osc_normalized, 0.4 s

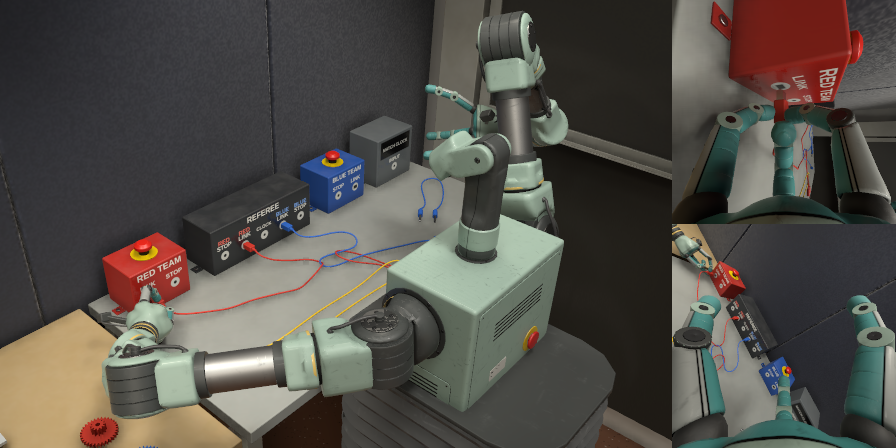R 346 -310 386, 83 56 -7, 54 -75 37, 142, tips 0 -82 147, 71 41 147, -71 41 147. L 656 224 49, 69 -69 -22, 35 5 94, 15, tips 0 9 138, 11 -13 146, 18 10 95. Base. Camera -474 884 1027, 57 -63 -53, -73 -68 1

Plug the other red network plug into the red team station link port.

[0.000, 0.000, 0.000, 0.000, 0.000, 0.000, -1.00, 0.000, 0.000, 0.000, 0.000, 0.000, 0.000, 0.000, 0.000, 0.000, 0.053, 0.006, 0.002, 0.000, 0.000, 0.000, 0.99, 0.000, 0.000, 0.000, 0.000, 0.000, 0.000, 0.000, 0.000, 0.000, 0.000, 0.000, 0.000]
